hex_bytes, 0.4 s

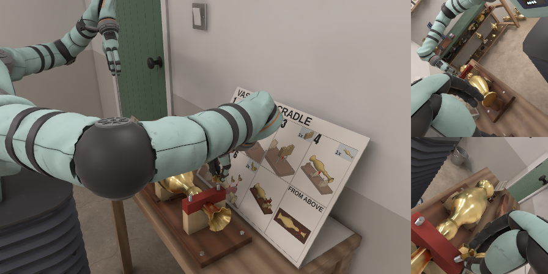R 30 379 584, 0 100 0, -54 0 84, 10, tips 13 27 104, 18 50 105, 3 50 105. L -292 220 944, 0 100 0, -44 0 90, 55, tips 13 -5 105, 18 -72 105, 3 -73 105. Base. Camera 522, 0 44 90, 100 0 0

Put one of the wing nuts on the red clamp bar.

7FD817811800800800FFF80080080080080080080080080080080080080080080052A800800800800800800800800800800800800
